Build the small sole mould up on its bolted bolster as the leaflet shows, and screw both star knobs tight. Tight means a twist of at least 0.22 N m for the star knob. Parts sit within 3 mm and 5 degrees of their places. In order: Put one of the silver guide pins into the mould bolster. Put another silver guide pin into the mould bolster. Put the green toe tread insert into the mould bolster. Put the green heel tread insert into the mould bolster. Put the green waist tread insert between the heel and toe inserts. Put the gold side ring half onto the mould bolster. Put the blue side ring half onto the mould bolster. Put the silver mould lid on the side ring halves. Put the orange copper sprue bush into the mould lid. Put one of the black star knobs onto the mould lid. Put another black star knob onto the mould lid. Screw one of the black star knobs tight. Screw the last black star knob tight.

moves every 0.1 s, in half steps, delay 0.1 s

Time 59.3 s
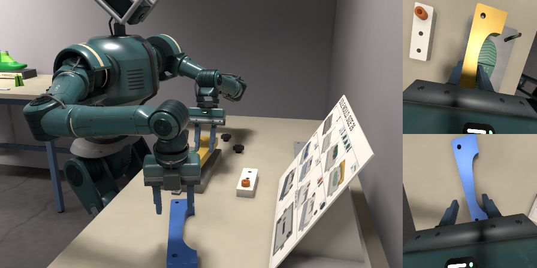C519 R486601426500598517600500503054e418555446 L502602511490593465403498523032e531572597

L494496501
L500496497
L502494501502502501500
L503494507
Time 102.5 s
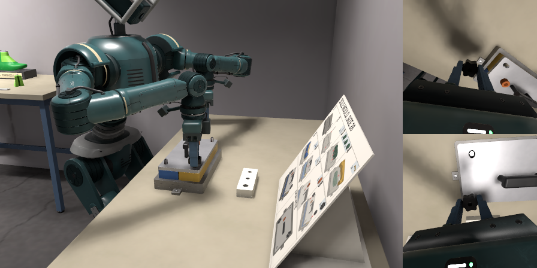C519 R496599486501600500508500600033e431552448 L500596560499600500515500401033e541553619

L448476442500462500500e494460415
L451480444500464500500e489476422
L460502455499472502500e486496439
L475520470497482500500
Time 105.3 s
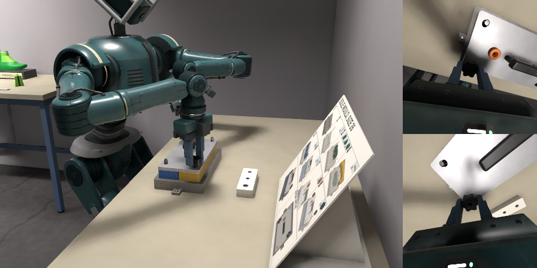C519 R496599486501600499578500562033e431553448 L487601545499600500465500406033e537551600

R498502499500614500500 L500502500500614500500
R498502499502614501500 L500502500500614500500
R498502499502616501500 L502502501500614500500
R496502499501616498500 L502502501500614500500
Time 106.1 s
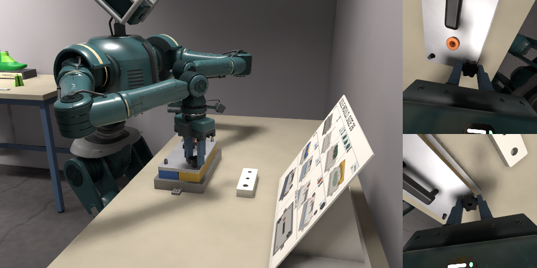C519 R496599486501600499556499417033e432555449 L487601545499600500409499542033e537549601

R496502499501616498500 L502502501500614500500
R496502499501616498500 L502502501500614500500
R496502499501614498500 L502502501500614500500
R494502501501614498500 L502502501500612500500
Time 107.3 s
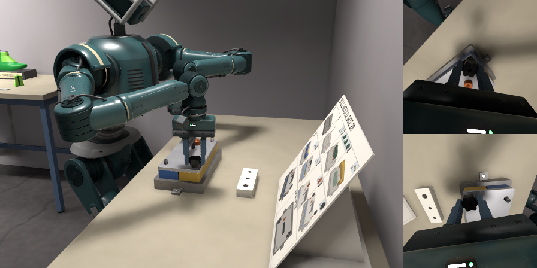C519 R496600486500600499405500531033e432557449 L487601545499600500597501523033e538548601

R498502503501568498500 L500502500500568500500
R499502502501528498513 L500502500500528500513
hold
hold
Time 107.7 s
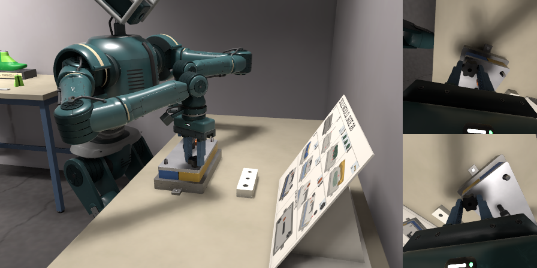C519 R496600486500600500425500566041e432558449 L487601545499600500598501482043e538548601

hold
hold
hold
R500500500500456500500e501488498 L500500500500454500500
R500500500500412500500 L502500501500410500500
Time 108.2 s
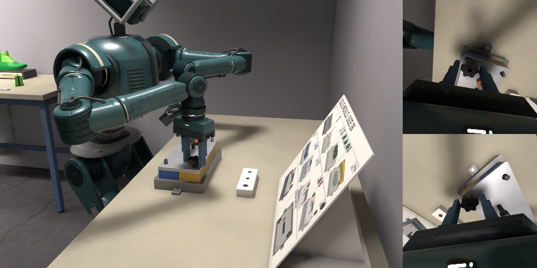C519 R496600486501600500425501566046e431558449 L487601545499600500598501482046e538548601

R500498500498390499500 L502500501500390500500
R500500500498388499500 L500500500500388500500
R500500500500390500500 L498500499500390500500
R500500500500390500500 L500500500500390500500
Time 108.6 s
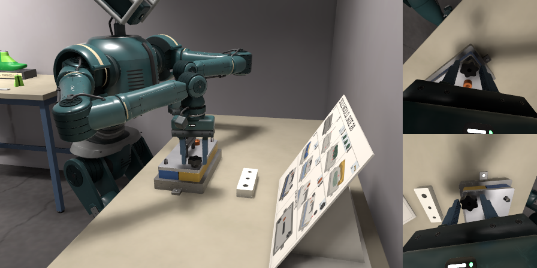C519 R496600486501600500400501491046e431556449 L487601545499600500580501560046e538549601

R500500500500390500500 L500500500500390500500
R500500500498390499500 L500500500500390500500
R500500500498390499500 L500500500500390500500
R500500500498388499500 L500500500500388500500
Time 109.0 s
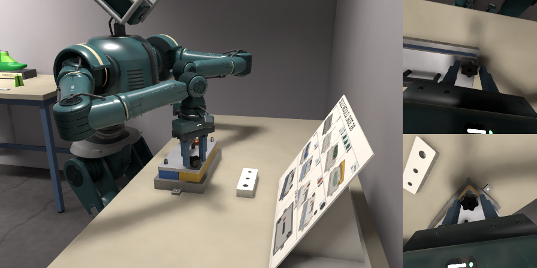C519 R496600486501600500430500429046e431556449 L487601545499600500523500597046e538549601

R500500500500388500500 L500500500500388500500e500496500
R500500500500390500500 L500500500500390500500
R500500500500390500500 L500500500500390500500
R500500500500388500500 L500502500500388500500
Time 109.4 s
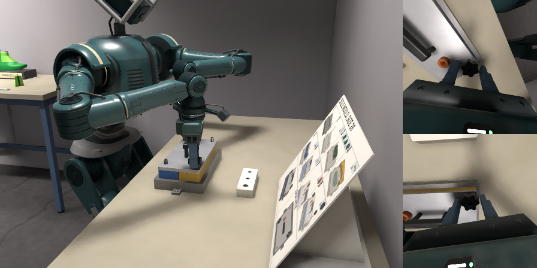C519 R496600486501600500503500400046e431555448 L487601545499600500445499584046e538549601

R500500500500390500500e497492498 L500500500500390500500
R500500500498390499500 L500500500500390500500
R500500500498388499500 L500500500500390500500
R500500500500388500500 L500500500500390500500
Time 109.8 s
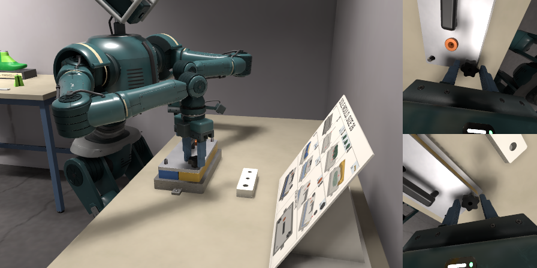C519 R496600486501600499580499441046e431554448 L487601545499600500400499509046e537550601

R500500500500390500500 L500500500500388500500
R500500500500390500500 L500500500500388500500
R500500500500388500500 L500500500500388500500
R500500500500390500500 L500500500500390500500
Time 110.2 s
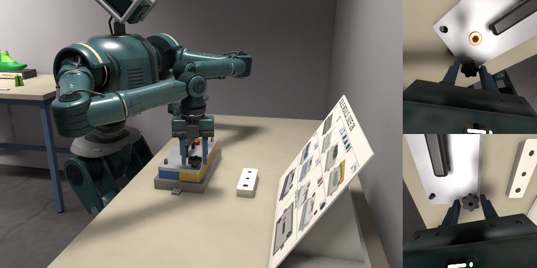C519 R496600486501600500600499507046e431554448 L487601545499600500419499441046e537551601

R500500500498390499500 L500500500500390500500e498498496
R500500500498390499500e503488500 L500500500500390500500
R500500500500390500500 L500500500502390501500
R500500500500396500500 L500500500502396501500
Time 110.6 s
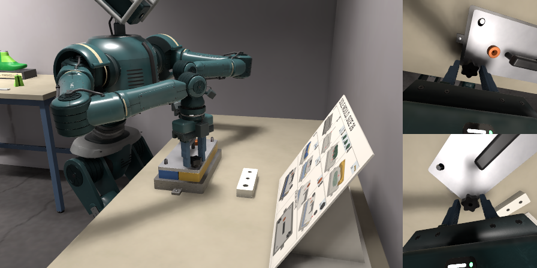C519 R496600486501600500556500583046e431552448 L487601545499600500496499400046e537552601

R500500500500434500500 L500500500500434500500
hold
L500500500500496500500
R500500500500500500476 L500500500500500500476
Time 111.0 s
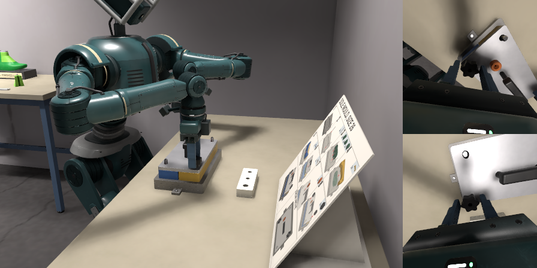C519 R496600486501600500520500598046e431552448 L487601545499600500535500406046e537552601

hold
hold
L500500500
hold
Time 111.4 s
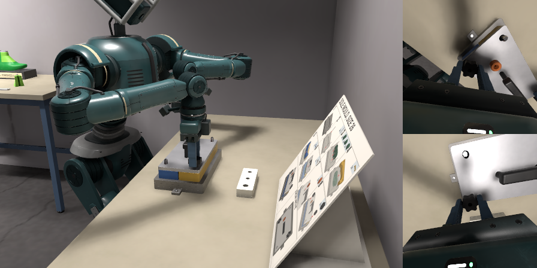C519 R496600486501600500520500598033e431552448 L487601545499600500535500406033e537552601

hold
R500502500500544500500 L500500500500546500500
R500502500500590500500 L500500500500590500500
R500502500500610500500 L500500500500608500500
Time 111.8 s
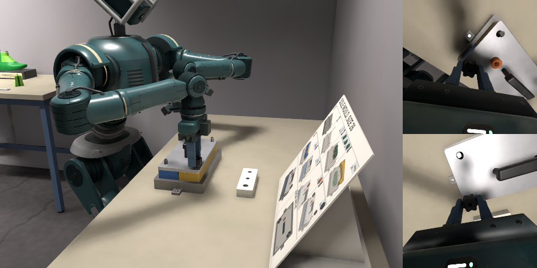C519 R496600486501600500540500592033e431552448 L487601545499600500514500401033e537552601

R498502499500610500500 L500500500500610500500
R498502499502610501500 L500500500500612500500
R498502499502612501500 L500500500500612500500
R498502499502612501500e502498501 L500500500500610500500
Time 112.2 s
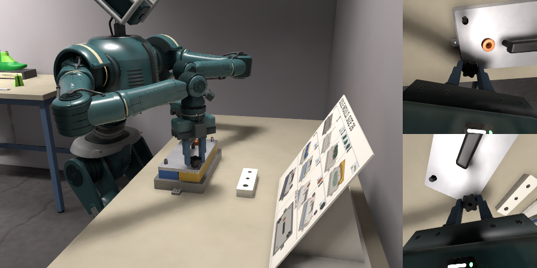C519 R496600486501600499597499525033e431554448 L487601545498600500431499428033e537551601

R498502499502610501500 L502500501500610500500
R497502498502610501500 L502500501498610499500
R497502498502612501500 L502500501498612499500
R497502498503612500500 L502500501500612500500
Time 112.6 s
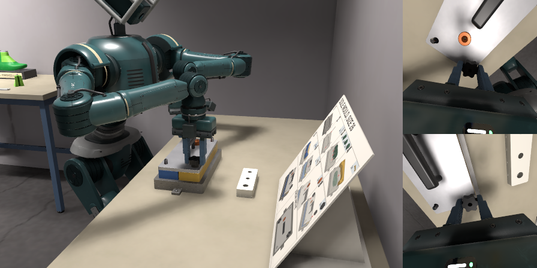C519 R496600486501600499585499448033e432554448 L487601545499600500400499500033e537550601

R496502499503612500500 L502500501500610500500
R496502499503612500500 L502500501498610499500
R496502499503610500500 L502500501498610499500
R496502499503610500500e494498498 L502500501500612500500
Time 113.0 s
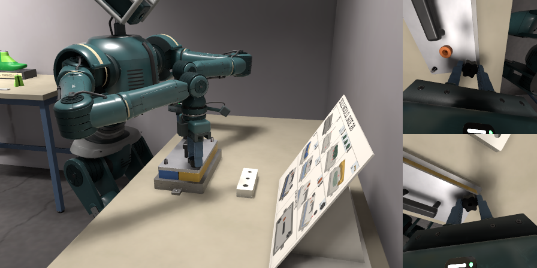C519 R496600486501600499521499402033e432555449 L487601545499600500431499572033e537549600

R494502501503612500500 L502500501500610500500
R494502501503612500500 L502500501500610500500
R494502501503612500500 L502500501500612500500
R494502501503610500500 L502500501499610502500
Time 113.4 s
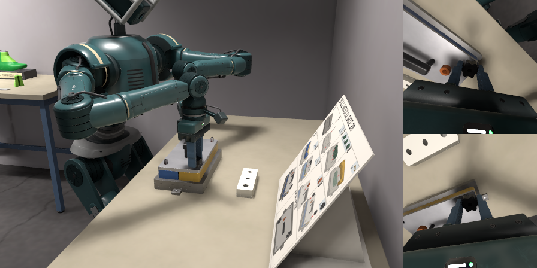C519 R496600486500600499453499412033e432555449 L487601545499600500494500600033e537549600

R494502501503610500500 L503500500500610500500
R496502502501610498500 L503500500500612500500
R496502502501610498500 L503500500500610500500
R496502502501612498500 L503500500500610500500
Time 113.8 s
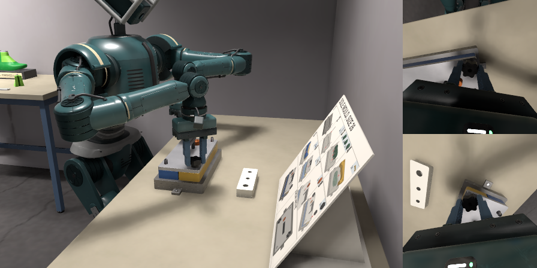C519 R496600486500600499404500472033e432556449 L487601545499600500568501573033e537548601

R496502502501612498500e494500498 L503500500500612500500
R498502503501610498500 L501500498500612500500
R498502503501602498500 L501500498500602500500
R498502503501568498500 L501500498500566500500
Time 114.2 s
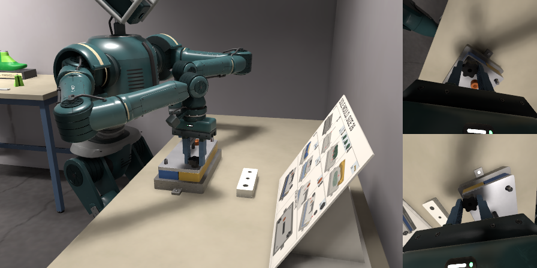C519 R496600486500600499413500550033e432557449 L487601545499600500600501502033e538548601

R498502503501526498513 L501500498500526500513
hold
L500500500
hold
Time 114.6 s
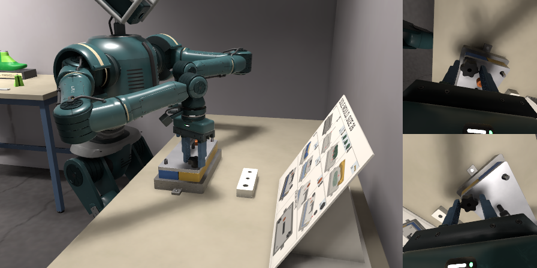C519 R496600486500600500425500567046e432558449 L487601545499600500598501482046e538548601

hold
hold
R500500500500454500500 L500500500500454500500
R500500500500410500500 L500500500500410500500
R501500498498390499500 L500500500500390500500
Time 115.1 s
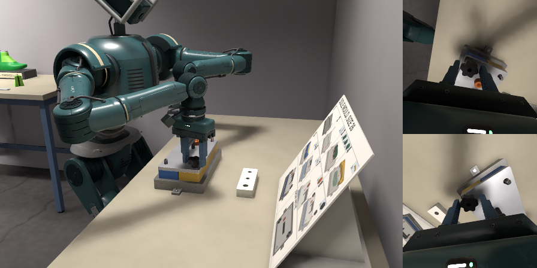C519 R496600486501600500413501549046e431558449 L487601545499600500600501504046e538548601

R501500498498390499500 L500500500500390500500
R500498500500390500500 L500500500500390500500
R500498500500390500500 L500500500500390500500
R500500500500388500500e501488498 L500500500499388502500
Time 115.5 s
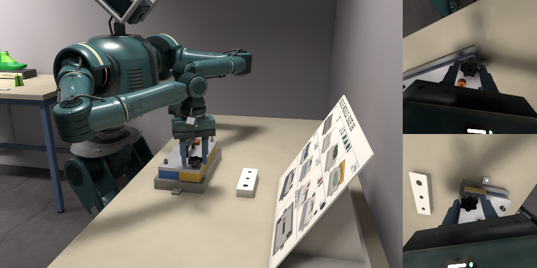C519 R496600486500600500404500472046e431557449 L487601545499600500567500574046e538549601

R500500500498390499500 L500500500499390502500e500498503
R500500500498390499500 L500500500500390500500
R500500500500388500500 L500500500500388500500
R500502500500388500500 L500502500500388500500
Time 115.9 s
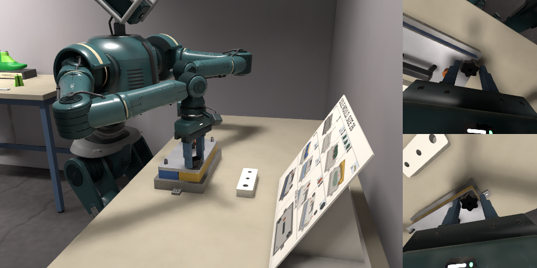C519 R496600486501600499463500407046e431555448 L487601545499600500483500599046e538549601

R500500500500390500500 L500500500500388500500
R500500500500388500500 L500500500500388500500
R500500500500388500500 L500500500500388500500
R500500500500390500500 L500500500500390500500
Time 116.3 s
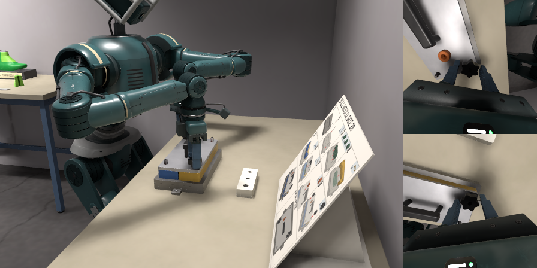C519 R496600486501600499533499406046e431555448 L487601545499600500423499563046e538550601

R500500500498390499500 L500500500500390500500
R500500500498388499500 L500500500500390500500
R500500500500390500500 L500500500500390500500
R500500500500390500500 L500500500500390500500e500500500
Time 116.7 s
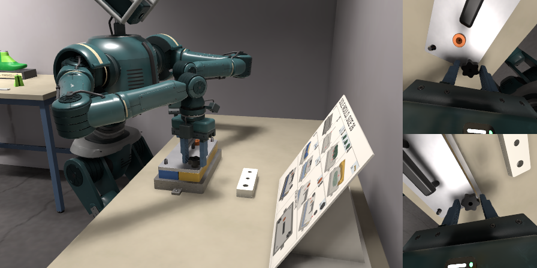C519 R496600486501600499594499467046e431554448 L487601545499600500402499479046e537551601

R500500500500390500500 L500500500500390500500
R500500500500388500500 L500500500500388500500
R500500500500390500500e503488500 L499500502500390500500
R500500500500390500500 L500500500500390500500e502498501
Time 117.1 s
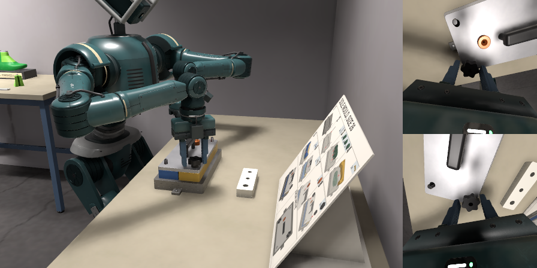C519 R496600486501600500593499536046e431554448 L487601545499600500439499421046e537551601

R500498500498388499500 L500500500500388500500
R500500500498390499500 L500500500500388500500
R500500500500398500500 L500502500502398501500
R500500500499434502500 L500500500502434501500
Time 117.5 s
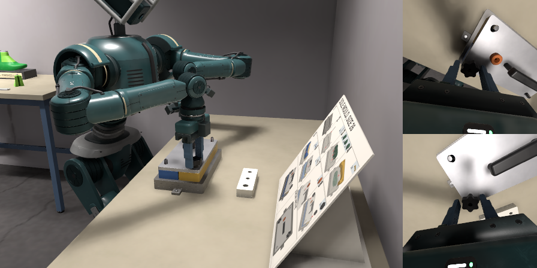C519 R496600486501600499539500592046e431552448 L487601545499600500515500401046e537552601

R500500500500474500500 L500500500500474500500
hold
R500500500500500500476 L500500500500500500476
hold
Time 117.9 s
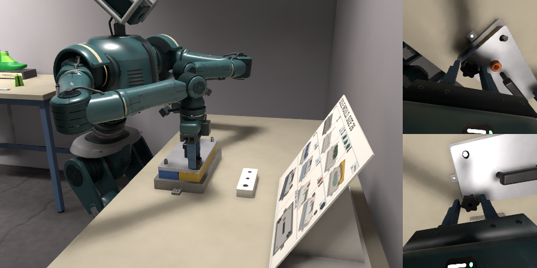C519 R496600486501600500520500598040e431552448 L487601545499600500535500406041e537552601

hold
hold
hold
hold
R500500500500546500500 L500500500500546500500
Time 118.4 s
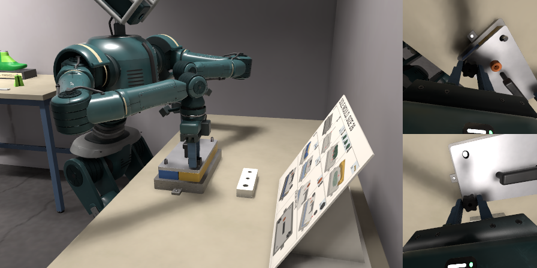C519 R496600486501600500520500598033e431552448 L487601545499600500534501406033e537552601

R500500500500590500500 L500500500500590500500
R500500500500608500500 L500500500500608500500
R498500499500610500500 L500500500500610500500
R498500499500612500500 L500500500500612500500
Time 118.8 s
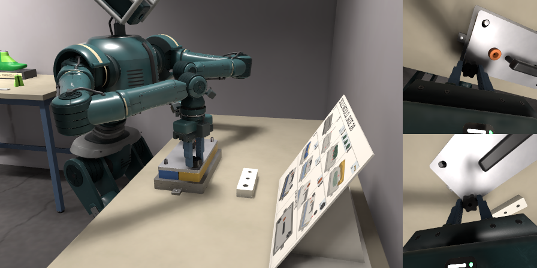C519 R496600486501600499579500562033e431553448 L487601545499600500465500406033e537551601

R498500499502612501500 L500500500500612500500
R498500499502610501500 L499500502500610500500
R497500498500610500500e498498499 L499500502500610500500
R497500498501612498500 L500500503500612500500
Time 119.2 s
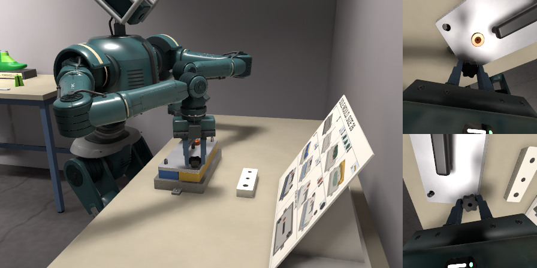C519 R496600486501600499600499496033e432554448 L487601545499600500413499451033e537551600

R497500498503612500500 L500500503500612500500
R497500498503612500500 L502500501500612500500
R497500498501612498500 L502500501500612500500
R494500498501612498500 L502500501500612500500
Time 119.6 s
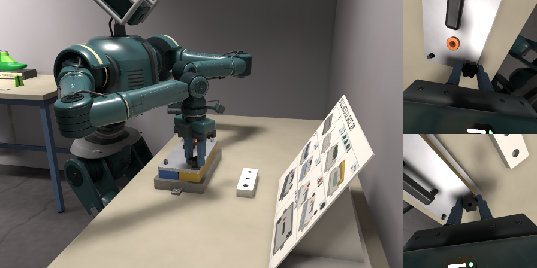C519 R496600486501600499558499419033e432555448 L487601545499600500408499540033e537550600

R494500498501610498500 L502500501500610500500
R494500498501612498500e496496499 L502500501500610500500
R493500500500612500500 L502500501500610500500
R494500501502610501500 L502500501500610500500
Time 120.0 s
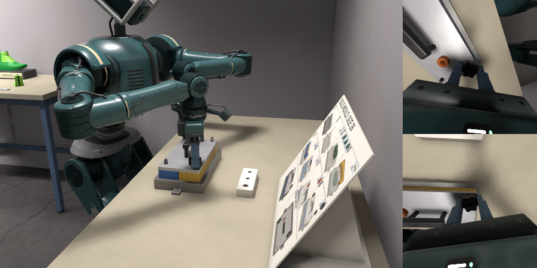C519 R496600486501600499482499402033e432555448 L487601545499600500464500593033e537549601

R494500501503612500500 L502500501500612500500
R494500501501612498500 L503500500500612500500
R493500503502610501500 L503500500500610500500
R495500504503610500500 L503500500500610500500
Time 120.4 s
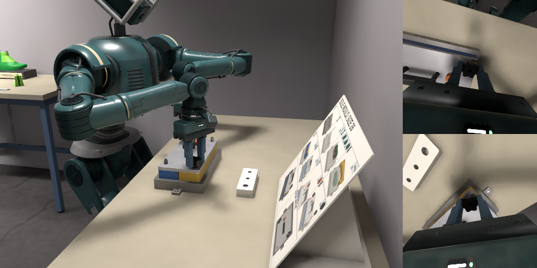C519 R496600486501600499422500437033e432556449 L487601545499600500534501594033e538549601

R495500504501612498500 L503500500500610500500
R495500504501612498500 L503500500500612500500
R495502504501610498500 L503500500500612500500
R498502503501610498500e496500499 L501500498500610500500
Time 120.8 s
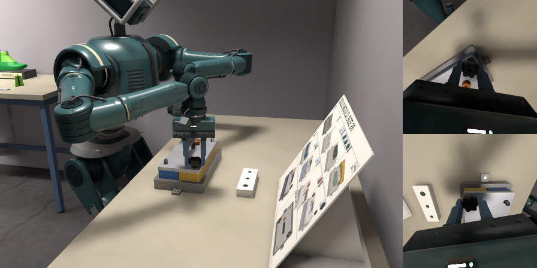C519 R496600486500600499403500523033e432558449 L487601545499600500595501531033e538548601

R498502503501602498500 L501500498500602500500
R498500503501566498500 L501500498500566500500
R498500503501526498513 L501500498500526500513
hold
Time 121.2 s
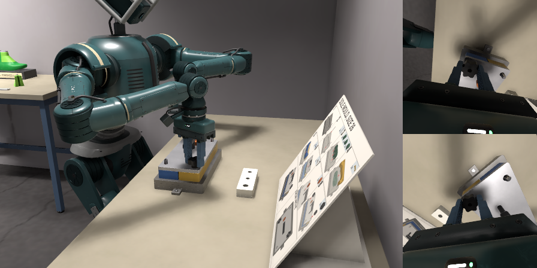C519 R496600486500600499425501566033e432557449 L487602545498600500598502483035e538548601

hold
hold
hold
hold
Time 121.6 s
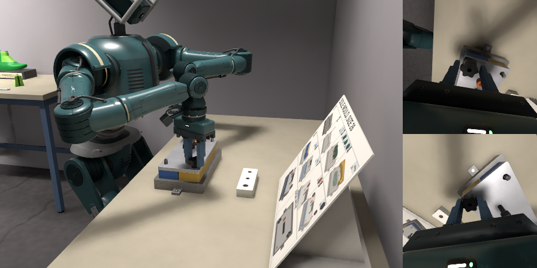C519 R496600486500600499426501567033e432558449 L487602545498600500598502483046e538548601

hold
hold
hold
hold
R500500500500456500500 L500500500500456500500
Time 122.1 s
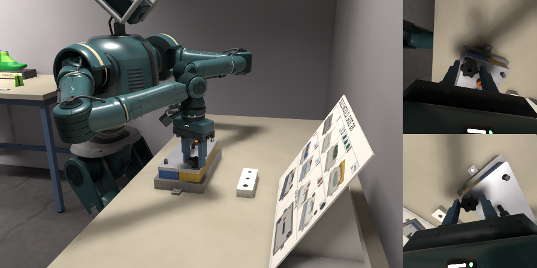C519 R496600486501600500425501566046e431558449 L487602545498600500598502483046e538548601

R500502500500410500500 L500500500500412500500
R500500500500390500500 L500500500500390500500
R500500500500390500500 L500500500500388500500
R500500500498390499500 L500500500500388500500
